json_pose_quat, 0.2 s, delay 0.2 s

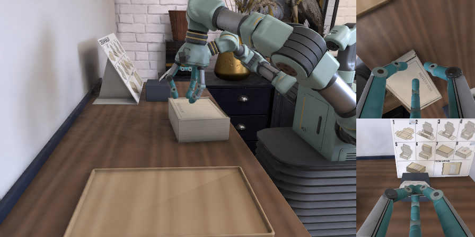R 541 -381 153, 90 -5 -43, -26 -85 -45, 0, tips 0 -8 147, 5 2 148, -8 4 147. L 555 94 142, 17 2 -99, 98 8 17, 41, tips 0 29 147, 25 -14 147, -24 -14 147. Base. Camera 641 926 370, -7 -94 -34, -100 7 1
{"right": {"position": [0.541, -0.381, 0.153], "rotation": [0.126, -0.811, 0.242, -0.519], "gripper": 0.000, "thumb": [0.000, -0.008, 0.147], "index": [0.005, 0.002, 0.148], "middle": [-0.008, 0.004, 0.147]}, "left": {"position": [0.555, 0.094, 0.142], "rotation": [0.056, 0.675, 0.733, 0.062], "gripper": 0.041, "thumb": [0.000, 0.029, 0.147], "index": [0.025, -0.014, 0.147], "middle": [-0.024, -0.014, 0.147]}, "base": [0.000, 0.000, 0.000]}

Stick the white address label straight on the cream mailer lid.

{"right": {"position": [0.550, -0.381, 0.183], "thumb": [0.000, -0.001, 0.143], "index": [-0.005, -0.003, 0.141], "middle": [0.002, -0.002, 0.142]}, "left": {"middle": [-0.025, -0.014, 0.147]}}
